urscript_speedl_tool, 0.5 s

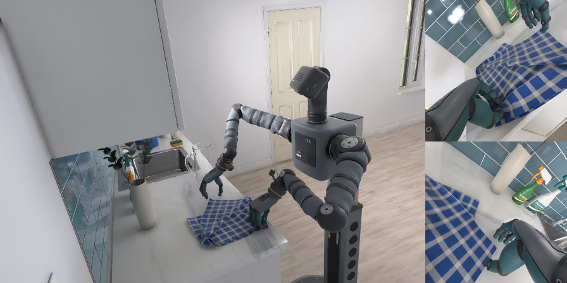R -79 629 1059, -1 100 -1, -99 -1 -11, 48, tips 15 16 124, 21 78 125, 4 78 125, -12 79 121, -28 81 109. L 103 655 854, -9 100 -2, 98 10 17, 10, tips 15 -31 124, 21 -56 125, 4 -56 125, -13 -50 121, -28 -53 109. Camera 673, -4 32 95, 99 13 0

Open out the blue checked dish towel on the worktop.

speedl(in_tool([0.006, -0.013, 0.015, 0.00, 0.00, 0.30]), a=5) # right
rq_move(128) # right
set_thumb([0.000, 0.000, 0.000]) # right
set_index([0.000, 0.000, 0.000]) # right
set_middle([0.000, 0.000, 0.000]) # right
set_ring([0.000, 0.000, 0.000]) # right
set_little([0.000, 0.000, 0.000]) # right
speedl(in_tool([0.000, 0.000, 0.000, 0.00, 0.00, 0.00]), a=5) # left
rq_move(228) # left
set_thumb([0.000, 0.000, 0.000]) # left
set_index([0.000, 0.000, 0.000]) # left
set_middle([0.000, 0.002, 0.001]) # left
set_ring([0.000, 0.000, 0.000]) # left
set_little([0.000, 0.000, 0.000]) # left
